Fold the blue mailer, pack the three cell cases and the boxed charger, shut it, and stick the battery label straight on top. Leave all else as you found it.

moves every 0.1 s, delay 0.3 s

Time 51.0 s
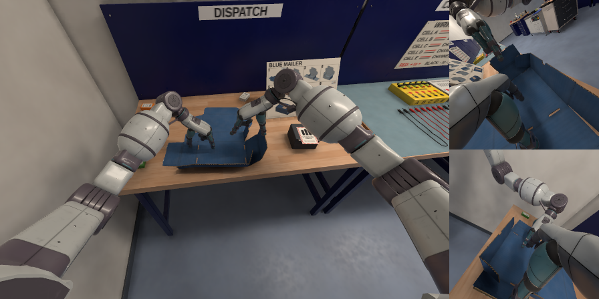C549 R524635395496600501400496499082t521487652i522624655m508555592e615600308 L472657400500600501400500505063t523501654i525389657m509446593e403623305

R477513499499516499500t500504501i499501500 L492502484499482499500t500499500i500497499m500500499
R474516498499519499500 L491506482499481499500t500498500i500497498
R474515498500519499500t500503501i500497501 L492506481500481499500t500498499i500497498m500500501e489517467
R476516499500518499500t500503501i500496501 L491506481500481499500t500493499i500502498e490517467
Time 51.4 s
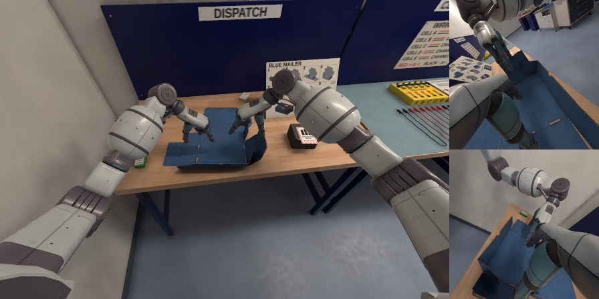C549 R520637395497600500400497509082t522488652i522627654m508555592e613602307 L470650396500600501401500487065t522501654i522386657m509445592e397627298

R478520499500517499500t500510502i501488503m500500498 L492507482500482500500t500491500
R480525498500516499500t500501500i500497500m500500501 L492508482500482500500t500496500
R483531498500512499500t500501499 L492506482500481500500t499496500i499502499
R489540499500508500500t500505501i500494501m500499500e492515492 L492506482500481499500t499494499i499506499
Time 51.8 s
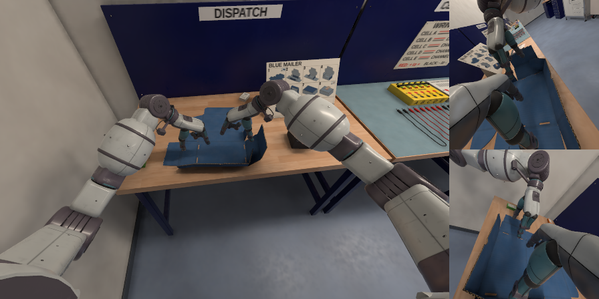C549 R512641395499600500405499532077t522492654i521624655m508555592e611605307 L467651390501600501407501464062t522498654i522387657m509446593e394632289

R494548499500505500500t500498499i500502499m500500501 L493506482500481499500t500492495i500510496
R499549499t500499499m500500501 L494506481500481500500t502490488i501510491
R500544499m500500501 L493506481500481500500t503489483i502509487
R501535500 L493506482500482500500t502494488i502507487
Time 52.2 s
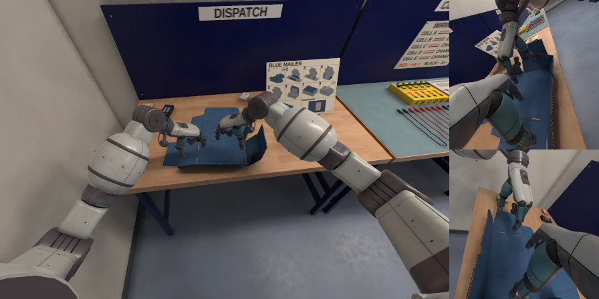C549 R505655395500600500413500549067t522498655i522616656m509554593e607612304 L463653382502600502422502437050t521490653i521393655m509446593e390638273

R500523499 L493507484500483500500t501495491i502504491
R501517498 L493510484500483500500t500494496i501504494e510514472
Rt499501501 L494520487500486500500t500495497i501504497
L497531493500490501500i501504498
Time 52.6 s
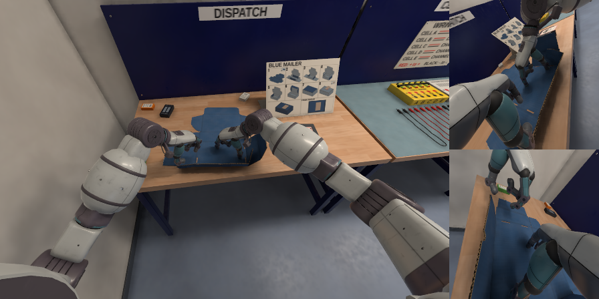C549 R504668395500600500413500550073t522494653i522621654m508554594e604616302 L461654376502600502439503421033t524478638i523405641m509446593e390642264

Rt500502501 L499531498500494501500i500504499
L500519500i500503500
Ri501501501 Li500501500
Lt500496499i500503499m500500498
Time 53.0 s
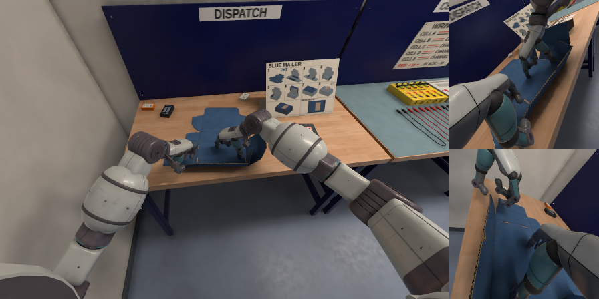C549 R504669396500600500413500550073t521494653i521620654m508554593e604617303 L458663370502600503457503410025t524473633i525410635m509446593e395648251

Lt500499500i500501500m500501500
Rt500502500i501499500m500500499 Lt500499500i500502500m500500499
Rt500508501i501492501m500500497 Li500499500m500500501
Rt501515502i502485502m500499496 L500500504i500499500
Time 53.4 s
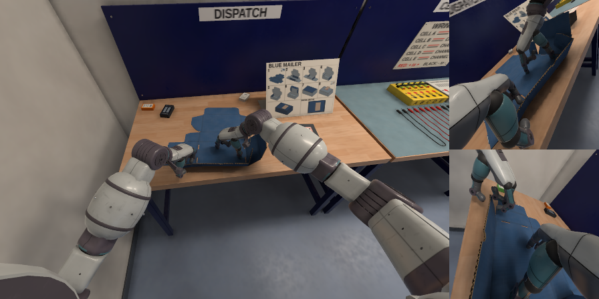C549 R504668396500600500413500550072t521495653i521620655m508554593e604617303 L458666370501600503458503409023t524472633i525412635m509445593e395648250

Rt501518502i502483502m500499496 L500500505
Rt501516502i502485502m500500496
Rt500514502i501488502m500500496
Rt500512502i501490502m500500496
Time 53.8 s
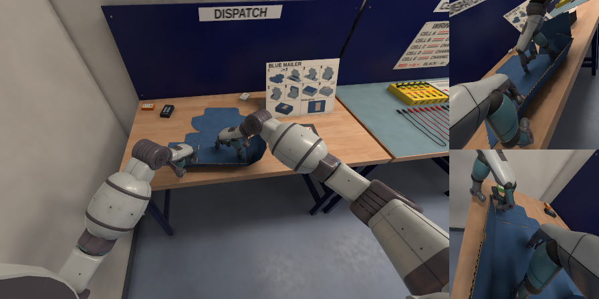C549 R504668396500600500413499550072t521494653i521620655m509554590e604617303 L458666370501600503458503409021t524471633i525413635m509446593e395648251

Rt500510502i501491502m500500496
Rt500508501i501493501m500500496 L498504505500501500500
Rt500509501i501492501m500500496 L495509509500502500500
Rt500512502i501489502m500500497 L494507517500506500500
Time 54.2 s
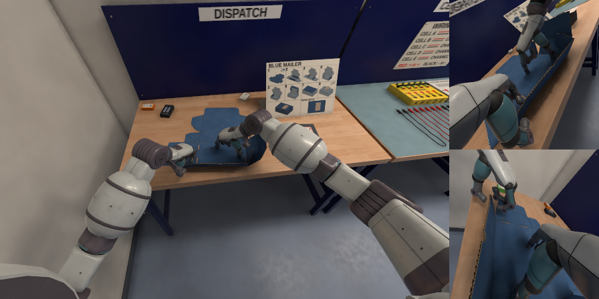C549 R504668395500600500413500550072t521494653i520620655m509554585e604617303 L458666370501600503458503409021t524471633i525413635m509446593e395648251

Rt500511502i501490502m500501497 L495496526500513500500
Rt501509502i501493502 L497489531500516500500
Rt501508501i501494501m500502499 L500492529500514500500
Rt500510501i501492501 L504497524499512499500
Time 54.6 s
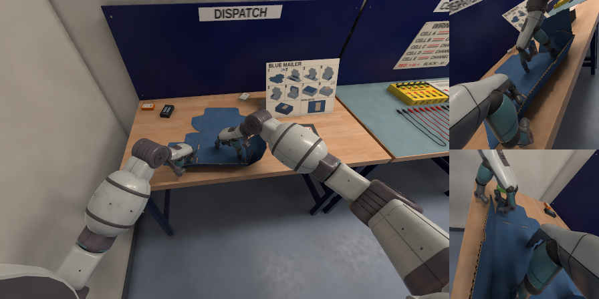C549 R504668395500600500413500550072t521494653i520620655m509554581e604617303 L457668374501600503453503412021t524471633i525413635m509446593e392645256

Rt500514502i501488502 L505498522499511499500
Rt500513502i501489502 L506499521500511499500
Rt500509502i501492502m500500499 L508501517500511500500
Rt500508501i501494501 L510501514500510500500
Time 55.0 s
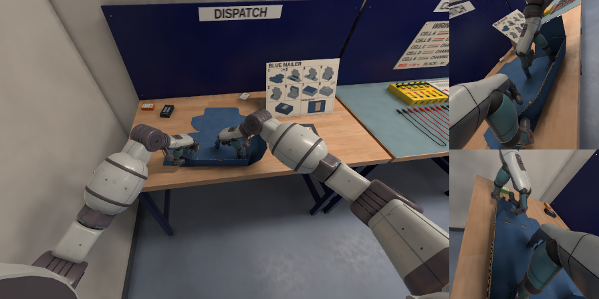C549 R504668395500600500413500550073t521494653i520620655m509556579e604617303 L457665383502600503438503422022t525471633i525413635m509446593e390641266

Rm501500500 L512501513500510500500t499500500
Rt500511501i501491501m500500501 L512502512500511500500
Rt500510502i501492502 L514503510500511499500
Rt500508501i501494501 L515505508499511499500
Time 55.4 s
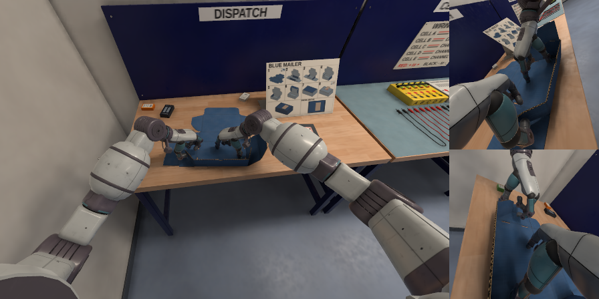C549 R504668395500600500413499550073t521494653i520620655m509556578e604617303 L461664390502600502425503434022t525471633i525413635m509446593e392637277

Rt500506501i501496501 L515506508499511500500
Rm500499502 L516506506500511500500t500499500
Rt500505501i501497501m500499503 L518505503500511500500
Rt500504501m500499504 L518506500499511500500e512500510
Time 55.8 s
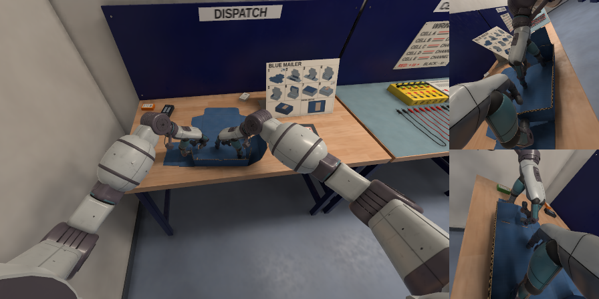C549 R504668395500600500413500550073t521494653i520620655m509556579e605617303 L466665394503600502415504447022t524471633i525413635m509446593e394635284

Ri501498500m500499504 L517505500499511500500
Rt500503501i501499500m500500504 L520507496499513500500
Rt500504501i501496501m500500503 L528510489500517501500
Rm500500501 L532510485500517502500t501499500i499494501
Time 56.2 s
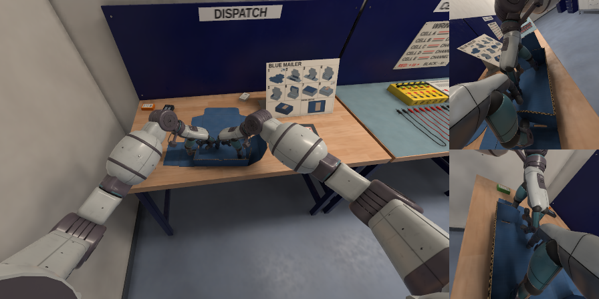C549 R504668396500600500413500550073t521494653i521620655m509555583e605616303 L473666394503600502408503460021t524471633i525414635m509446593e398635289

Rt500504501i501499501 L524506485499513502500
Rt500506501i501496501 L508500493499504501500i500499500
Rt499509501i500492501m500500498 L488493510499492501500i500501500
Rt500513501i501488501m500500496 L473485520499483501500
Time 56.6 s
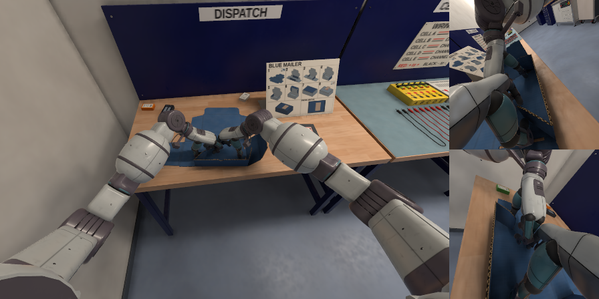C549 R504668396499600500414500550072t522495653i521620655m509554586e604616303 L482669389504600502402504481021t524471633i525412635m509446592e402635291

Rt500514502 L468479518499480500500t501501500
Rt500513502i501490502m500500496 L470476510499480500500t500501500
Rt500508501i501494501m500501497 L470468510500480499500
Rt500505501i501496501 L473471506499487499500
